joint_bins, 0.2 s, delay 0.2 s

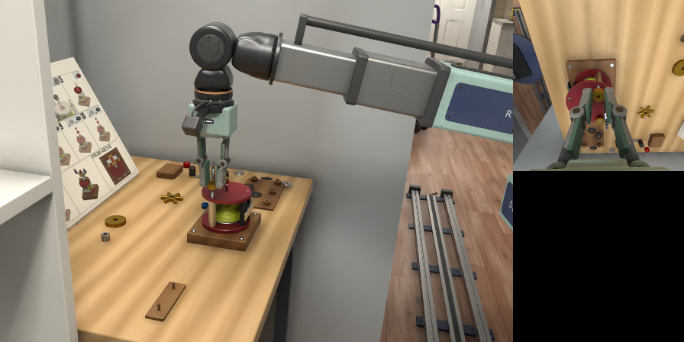R joints -2 99 102 102 0 -99 -80, 705 21 123, 0 0 -100, 99 -14 0, 17. Torso joints 620. Base. Camera 557 847 466, 8 -93 -36, -99 -10 4

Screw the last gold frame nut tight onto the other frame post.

127 127 127 127 126 129 129 29 128 128 128 128
